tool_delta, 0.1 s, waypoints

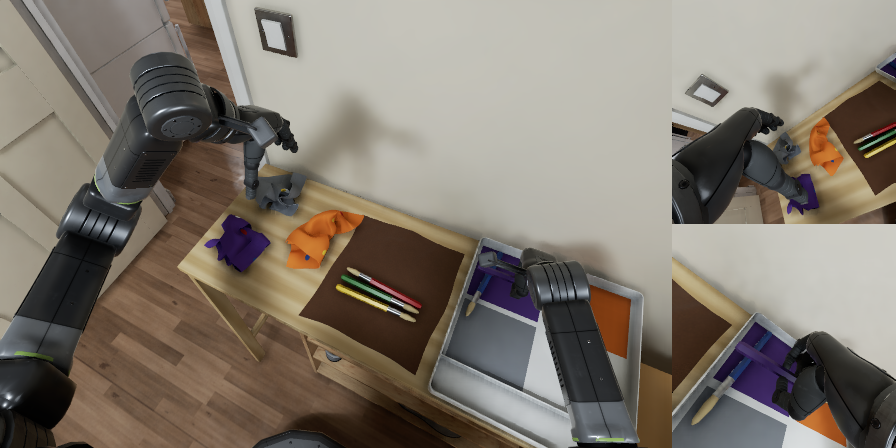R 341 714 346, 0 100 0, 46 0 89, 4, tips 18 33 106, 19 59 108, 7 45 65, -10 42 58, -22 41 52. L -127 429 426, 0 100 0, -47 0 -88, 96, tips 15 12 123, 21 -106 124, 4 -106 125, -13 -107 122, -28 -104 102. Base. Camera 1613, -4 81 58, 100 5 0

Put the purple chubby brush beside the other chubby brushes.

R517491500498501501496t500502499i501496498m500500500r500500500l501498502 L499500500500500500500 B500500500
